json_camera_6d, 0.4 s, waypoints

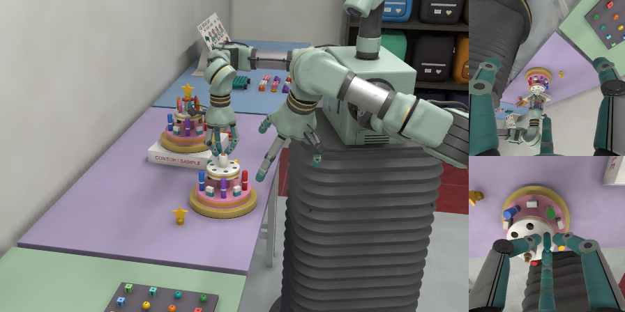R -42 -18 1613, -1 90 44, 72 -30 63, 21, tips 0 -18 147, 16 9 146, -16 10 146. L 100 -2 1154, -20 66 73, -55 54 -64, 142, tips 0 82 147, 71 -41 147, -71 -41 147. Base. Camera 831, 1 -90 -43
{"right": {"position": [-0.042, -0.018, 1.613], "rotation": [-0.697, -0.321, 0.641, 0.717, -0.303, 0.628], "gripper": 0.021, "thumb": [0.000, -0.018, 0.147], "index": [0.016, 0.009, 0.146], "middle": [-0.016, 0.010, 0.146]}, "left": {"position": [0.100, -0.002, 1.154], "rotation": [0.810, 0.529, -0.254, -0.551, 0.536, -0.639], "gripper": 0.142, "thumb": [0.000, 0.082, 0.147], "index": [0.071, -0.041, 0.147], "middle": [-0.071, -0.041, 0.147]}, "base": [0.000, 0.000, 0.000]}

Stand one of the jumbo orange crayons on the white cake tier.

{"right": {"position": [-0.057, -0.093, 1.647], "rotation": [-0.710, -0.316, 0.629, 0.704, -0.310, 0.639], "gripper": 0.026, "thumb": [0.000, -0.021, 0.147], "index": [0.018, 0.010, 0.146], "middle": [-0.018, 0.010, 0.146]}, "left": {"position": [0.100, -0.002, 1.154], "rotation": [0.810, 0.530, -0.253, -0.551, 0.536, -0.639], "gripper": 0.142, "thumb": [0.000, 0.082, 0.147], "index": [0.071, -0.041, 0.147], "middle": [-0.071, -0.041, 0.147]}, "base": [0.000, 0.000, -0.001]}
